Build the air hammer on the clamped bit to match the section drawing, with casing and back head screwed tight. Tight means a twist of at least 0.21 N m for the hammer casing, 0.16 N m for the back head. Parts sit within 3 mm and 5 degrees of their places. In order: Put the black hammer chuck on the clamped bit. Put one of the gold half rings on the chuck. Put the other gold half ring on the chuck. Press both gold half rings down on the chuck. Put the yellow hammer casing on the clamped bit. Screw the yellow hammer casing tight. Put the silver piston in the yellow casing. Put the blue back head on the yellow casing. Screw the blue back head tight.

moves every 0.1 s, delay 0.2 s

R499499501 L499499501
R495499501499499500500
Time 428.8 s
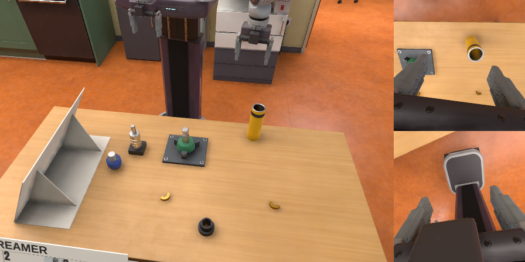C545 R452635522500600500405500530094e436519556 L551638476500600500595500470094e532527517

R487499500499498500500
R477498499498495499500
R468496497497493499500
R461495496496492500500
R456494495495491500500
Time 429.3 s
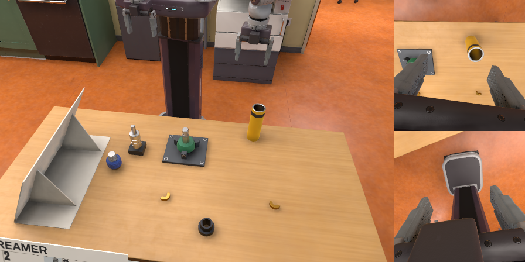C545 R443634521501600497403502523094e431517557 L551638476500600500595500470094e532527516

R454494495495491500500
R453494495495491500500
R454494495495490501500
R454495496495490501500
R455495496495490500500
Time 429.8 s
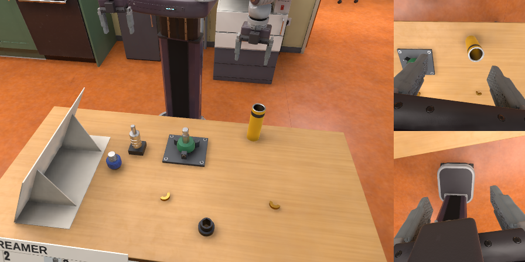C545 R420631518504599489400505506094e419515561 L551638476500600500595500470094e532527516

R454494494495490500500
R454494494494491501500
R454495494495491501500
R454495494495490501500
R454495495495490500500
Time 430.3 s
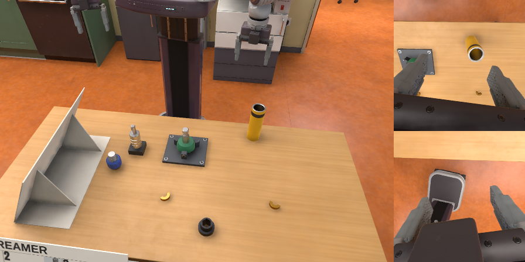C545 R397628514508598481401506488094e408516563 L551638476500600500595500470094e532527516

R454495495495491500500
R454495496495491500500
R454495495495490501500
R454495495495490501500
R455494495495490500500
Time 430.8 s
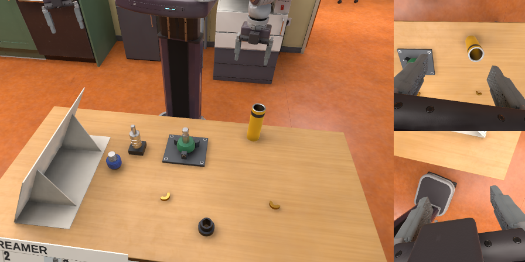C545 R373626511513596474405505470094e395520563 L551638476500600500595500470094e532527516

R456493495495491500500
R456493495495491500500
R455494494495491500500
R458495495495491500500
R464495497496492500500
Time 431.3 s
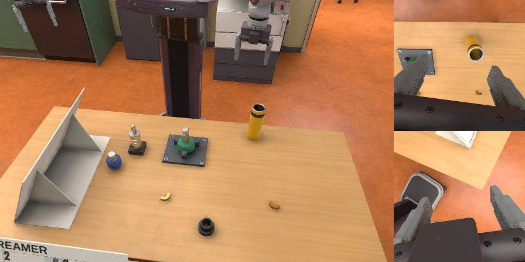C545 R350623508519593469412503453094e381527561 L551638476500600500595500470094e532527516

R473496498497494500500
R480497498497496500500
R488498499e490502497 Le500501500
hold
hold
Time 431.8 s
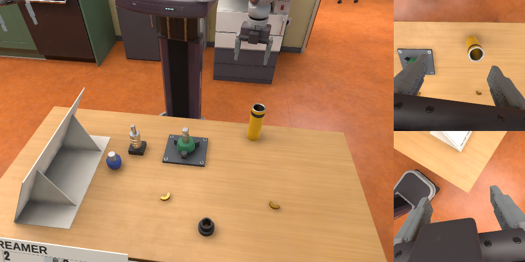C545 R336621507523591466417501444094e372533560 L551637476500600500595500470094e532527517

hold
hold
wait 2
R501498502
hold
hold
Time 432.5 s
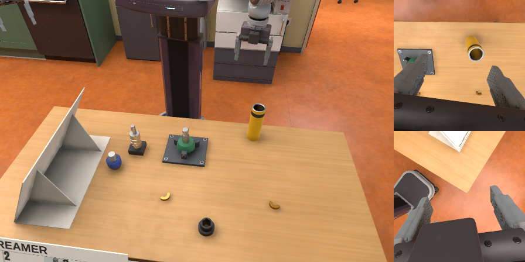C545 R336621507523591466417500445094e371532560 L551638476500600500595500470094e532527517

hold
B501500500
B506503500
B516507500
L501500499 B527512500
B537516501
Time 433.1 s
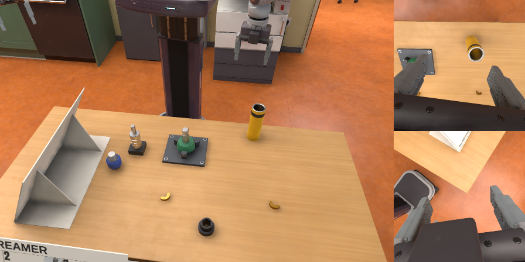C545 R336621506523591466417500445094e372532556 L551637475500600500595500470094e532527513

B546521501
B553524500
B558526500
B561527501
B562527501
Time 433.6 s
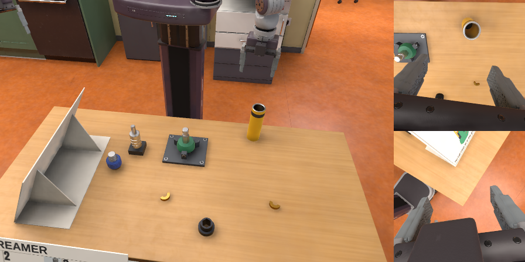C545 R339621481523591466417500445094e375532530 L554637450500600500595500470094e535527487

B561527500
B558525500
R500499503 B553523501
B546520501
B537517500
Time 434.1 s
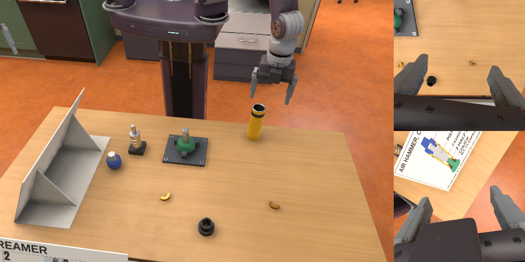C545 R344621442523591466417500444094e379532496 L559638413500600500596500471094e539527454

B527512500
B517507500
hold
hold
hold
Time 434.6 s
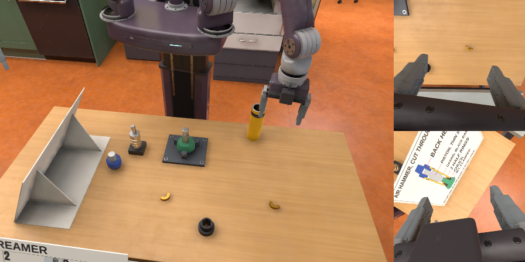C545 R346621429523591466417500444094e381531482 L561638399500600500596500471094e541527440

hold
hold
hold
hold
hold
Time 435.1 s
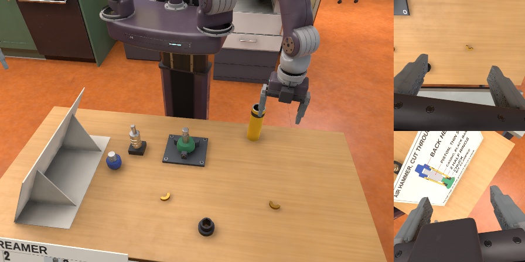C545 R345621429523591466417500444094e380532482 L560637400500600500596500471094e541527440

hold
hold
hold
R500502500 L500502500
R500508500e500509500 L500508500e500509500
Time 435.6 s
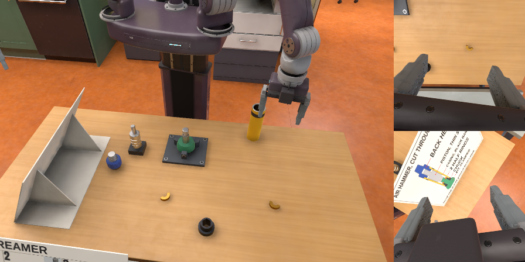C545 R345621430523591466417500444094e380532482 L560637400500600500596500471094e541527440

R501515501e500517500 L500515501e500517500
R501521502e500522500 L500521502e500522500
R500525502e499524499 L501526501e501524497
R500526501e498524499 L501526501e501525497
R500522500e499522499 L500522501e500523499
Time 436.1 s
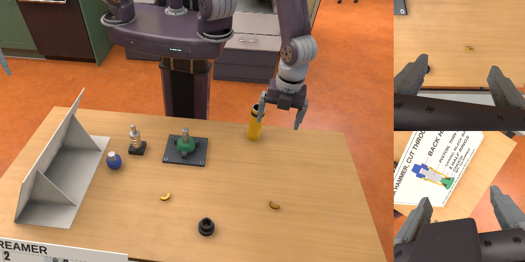C545 R345629430523591466417500444094e380540482 L560645400500600500596500471094e541536439

R500519501e500521500 L500519501e500521500
R501519502e501521500 L500519502e500521500
R501520501e500521500 L501520502e500522500
R500520501e500521499 L501520501e500522500
R500521501e500522500 L500521500e500522499
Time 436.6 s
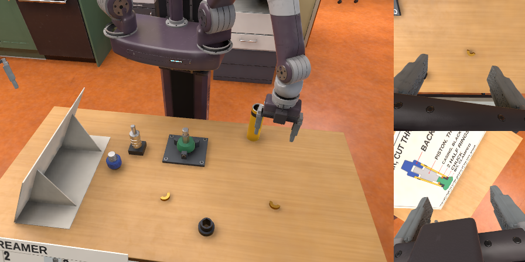C545 R345641430523591466417500444094e380552482 L560657400500600500596500471094e541547439

R500520501e500522500 L500520500e500521500
R501515501e502519501 L500516501e499519502
R501508501e502513501 L500509501e499512503
hold
L501499501
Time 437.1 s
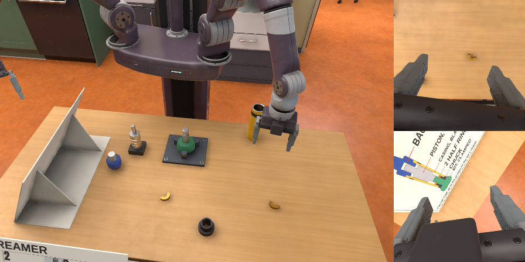C545 R345651429523591466417500444094e380562482 L560667399500600500596500471094e541557440

hold
R500500501
L500500501
R503498501500499500500 L498501500
R508497502500498501500 L495502497
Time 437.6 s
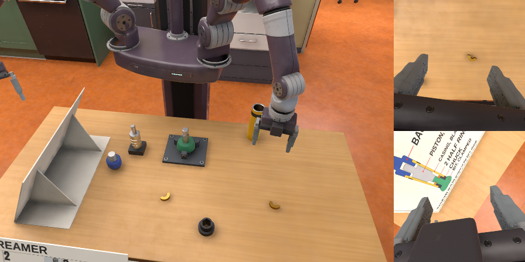C545 R345651429523591466417500444094e380562482 L560667399500600500596500471094e541557440

R515494504501496502500 L492504493500501500500
R522492505502494503500 L489507490
R528489506502492503500 L485509488500502500496
R531488507502491503500 L482510486
R532486507502490504500 L481511484499502500500
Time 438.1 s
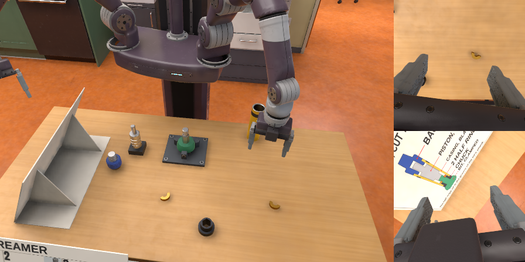C545 R354648431522593470422498438094e387556483 L555670395500600501595500469090e539559436

R533486506502490504500 L481511484499502500500
R534487506503490503500 L481510485500502500496
R535487507503490503500 L480510484500502501500
R535487507502490503500 L480510483499502501500
R535488507502490503500 L481510484499502500500
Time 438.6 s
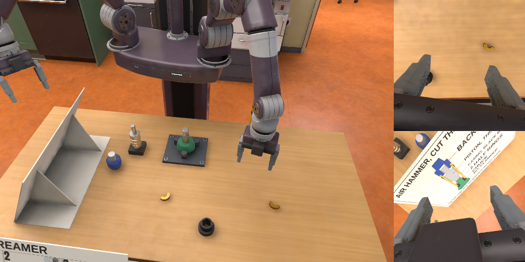C545 R371641434519595477434496425094e401547487 L545676386500600501594500466086e534565429

R535491507503490503500 L481510485499502500496
R536493506503490503500 L480510484
R536496506502490503500 L480510484499502500500
R535500506502490503500 L481510485
R535502506502490503500 L481511485500502500496
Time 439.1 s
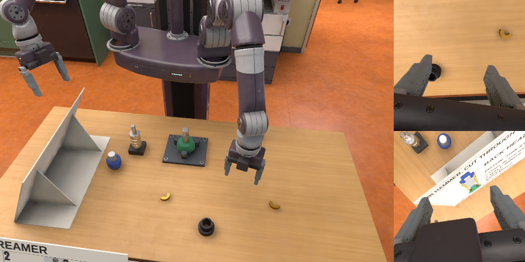C545 R390638436516597485449495414094e413542492 L534682378500600500593500463082e528572422

R535501507502491503500 L481510485500502501500
R535502507502491504500 L481510484499502501500
R535503507502490504500 L481510484499502500500
R535505507503490503500 L481510485499502500497
R534509506503490503500 L480509485499502500500
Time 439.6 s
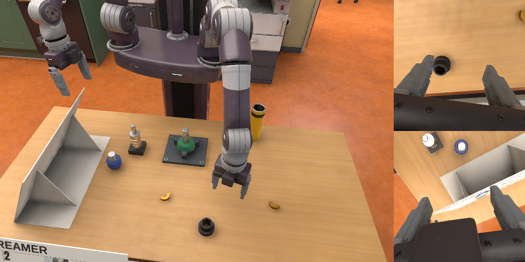C545 R408639439510599491465495406094e421540496 L524688369500600501592500460078e522580416

R533513505502490503500 L481510485499502500500
R532517504502490503500 L482513486
R531519504502491503500 L484516488499502500500
R530520504502491503500 L486519489
R527518503502491502500 L489521491499502500500
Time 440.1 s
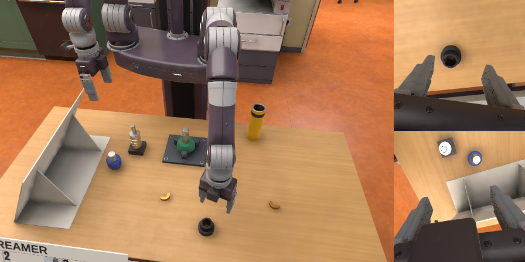C545 R425647441504600497482498402094e427541493 L515695361501600500590500457075e516590412

R523516503502492502500 L491519493
R518513503501494502500 L494515495
R513510502501496501500 L496510497500501501500
R508506502500497500500 L497505499
hold
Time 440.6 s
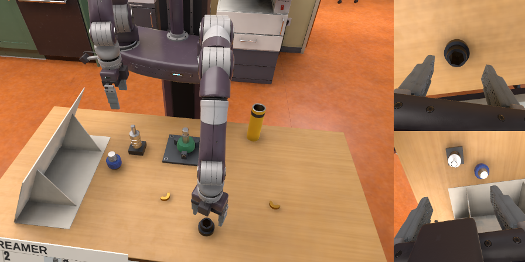C545 R437655442500600500495500400094e431544487 L511704357500600500589500454075e514601409

L499499500
R500500501
hold
hold
hold
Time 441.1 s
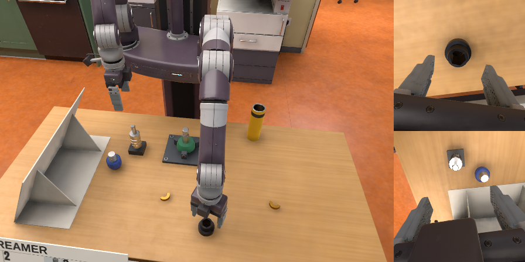C545 R438655442500600500496500400094e432544486 L510705357500600500589500454075e513602409

R499499501 L500498502
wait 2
R499500501
L499499501
hold
L500502501
L500505501499500500497
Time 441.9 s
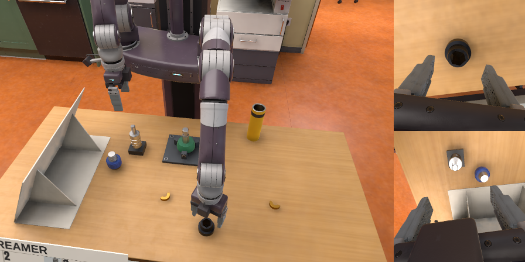C545 R437656442500600500496500400094e432545486 L510705357500600500589500454075e513601409

L500509502
R500499501 L500513502
L499516502
L499517500500500499496
L498518501
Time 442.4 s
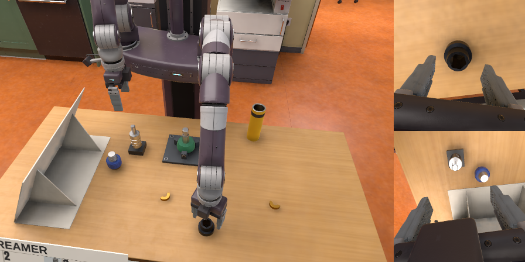C545 R437655442500600500496500400094e432544486 L510710357500600500589500454072e513606408

L498518502
L499515501
L500512501
L499508500
L499506501
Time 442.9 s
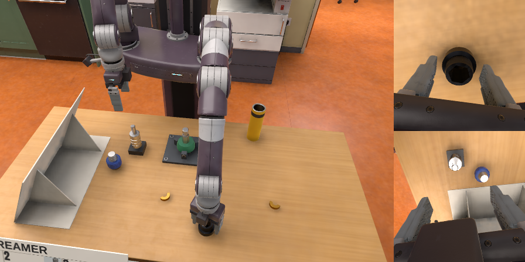C545 R437655442500600500496500400094e432544486 L510719357501600500589499454068e513615408

hold
hold
hold
L500499501500500500495
hold
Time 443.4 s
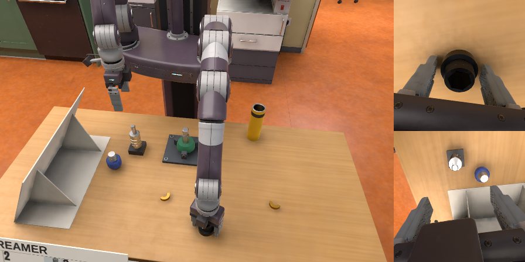C545 R437655442500600500496500400094e432544486 L510722357501600500589499454068e513616408

L499499501500500500495
hold
L500499501499500500495
hold
L500499501500500500495
